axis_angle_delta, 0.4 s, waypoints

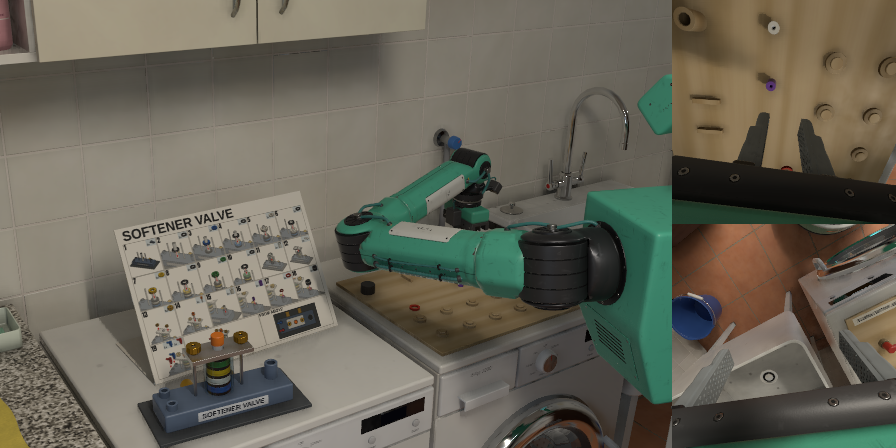R 461 -334 216, 0 0 -100, 0 100 0, 110. L 612 160 105, 0 0 -100, -97 -22 0, 30. Base. Camera -1030 911 869, 90 -25 -37, -26 -97 2

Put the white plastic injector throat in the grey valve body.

right position: 0.0 0.0 0.0; rotation: 0.43 -0.90 0.07 0.1
left position: 4.7 -7.9 -4.3; rotation: -0.79 -0.60 0.12 0.3
base: 0.0 0.0 0.0
